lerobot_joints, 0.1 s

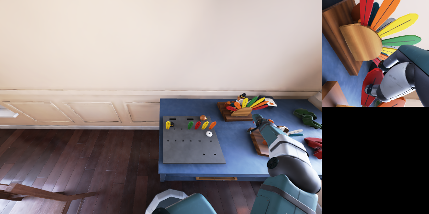R joints -30 68 55 0 -47, 784 393 166, 60 -16 -78, 41 90 13, 2, tips 14 37 124, 21 53 126, 4 54 125. Torso joints 667. Base. Head 70 50. Camera -33 246 855, 22 60 -77, 94 -34 0
{"j1.pos": -29.5, "j2.pos": 67.6, "j3.pos": 55.4, "j4.pos": 0.0, "j5.pos": -46.6, "grip.pos": 2, "thumb_x.pos": 14.4, "thumb_y.pos": 36.9, "thumb_z.pos": 124.0, "index_x.pos": 20.8, "index_y.pos": 53.0, "index_z.pos": 125.6, "middle_x.pos": 3.8, "middle_y.pos": 54.5, "middle_z.pos": 125.1, "t1.pos": 667.3, "forward.pos": 0.0, "left.pos": 0.0, "turn_left.pos": 0.0, "pan.pos": 70.0, "tilt.pos": 50.1}

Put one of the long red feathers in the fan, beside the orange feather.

{"j1.pos": -29.4, "j2.pos": 67.6, "j3.pos": 55.5, "j4.pos": -0.4, "j5.pos": -46.7, "grip.pos": 0, "thumb_x.pos": 14.9, "thumb_y.pos": 46.1, "thumb_z.pos": 121.0, "index_x.pos": 20.4, "index_y.pos": 47.0, "index_z.pos": 123.0, "middle_x.pos": 4.0, "middle_y.pos": 52.1, "middle_z.pos": 124.1, "t1.pos": 667.4, "forward.pos": 0.0, "left.pos": 0.0, "turn_left.pos": 0.0, "pan.pos": 70.0, "tilt.pos": 50.1}
